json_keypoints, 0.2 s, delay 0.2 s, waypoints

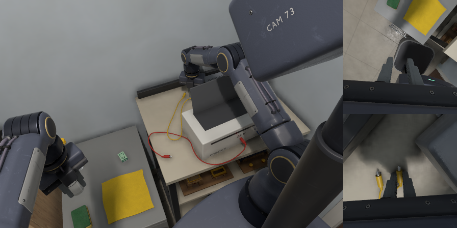R 645 -296 15, 0 0 -100, -78 -63 0, 11. L 333 299 268, -2 1 -100, 26 -97 -1, 27. Base. Camera -61 205 825, 60 -32 -74, -54 -83 -9
{"right": {"points": [644.6, -295.8, 134.8, 656.9, -286.7, 14.9, 633.1, -305.8, 14.8]}, "left": {"points": [334.7, 297.9, 387.5, 338.7, 276.3, 267.3, 326.5, 321.4, 267.9]}, "base": [0.0, 0.0, 0.000]}

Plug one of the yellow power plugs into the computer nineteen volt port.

{"right": {"points": [642.1, -293.6, 177.1, 651.0, -288.2, 57.2, 635.5, -300.7, 57.1]}, "left": {"points": [334.4, 297.6, 387.7, 338.4, 276.1, 267.5, 326.2, 321.1, 268.0]}, "base": [0.1, 0.0, 0.000]}
